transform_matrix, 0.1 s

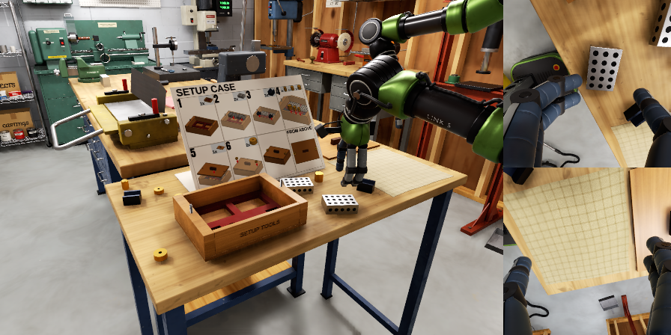R 628 20 162, 0 0 -100, 100 0 0, 126, tips 0 -75 146, 12 74 147, -12 74 147. L 427 274 99, 0 -1 -100, 95 -33 0, 60, tips 0 63 146, 12 -14 146, -12 -14 146. Base. Camera -117 721 427, 85 -33 -41, -36 -93 0
right matrix: 0.000 1.000 -0.003 0.628 1.000 0.000 -0.002 0.020 -0.002 -0.003 -1.000 0.162; gripper: 0.126; thumb: 0.000 -0.075 0.146; index: 0.012 0.074 0.147; middle: -0.012 0.074 0.147
left matrix: 0.325 0.946 0.002 0.427 0.946 -0.325 -0.006 0.274 -0.005 0.004 -1.000 0.099; gripper: 0.060; thumb: 0.000 0.063 0.146; index: 0.012 -0.014 0.146; middle: -0.012 -0.014 0.146
base: 0.000 0.000 0.000

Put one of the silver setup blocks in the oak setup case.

left matrix: 0.325 0.946 0.002 0.427 0.946 -0.325 -0.006 0.274 -0.005 0.004 -1.000 0.092; gripper: 0.061; thumb: 0.000 0.064 0.146
